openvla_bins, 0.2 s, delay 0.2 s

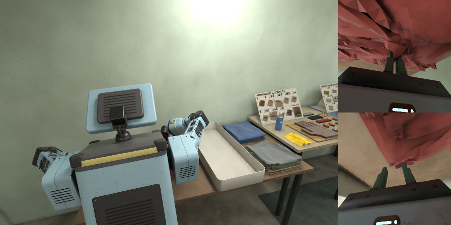R -28 294 1372, 2 72 69, -98 16 -14, 40. L -428 455 1209, 0 62 78, -98 16 -13, 7. Base. Camera 906, -9 -91 -40

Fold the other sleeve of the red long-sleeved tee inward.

127 128 152 128 128 128 106 128 128 128 128 128 128 18 128 128 128
